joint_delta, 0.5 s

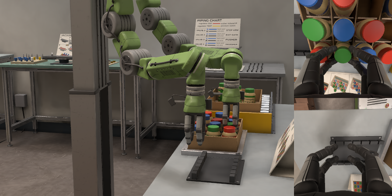R joints 41 -14 40 75 136 125 11, 363 -441 62, 0 -1 -100, 9 100 -1, 24, tips 19 -20 146, 18 20 146, -18 20 146, -18 -20 147. L joints -39 29 9 50 146 106 90, 482 -133 36, 0 0 -100, 10 99 0, 28, tips 20 21 146, 18 -22 146, -18 -20 146, -18 20 146. Torso joints 847. Base. Camera 454 -1881 474, -17 97 -19, 99 17 -1

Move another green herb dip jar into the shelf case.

R500498501502499501499501t500500500i500500500m500500500r500500499 L511457552550457584447520t499510500i500490500m500488500r500511500 B500500500
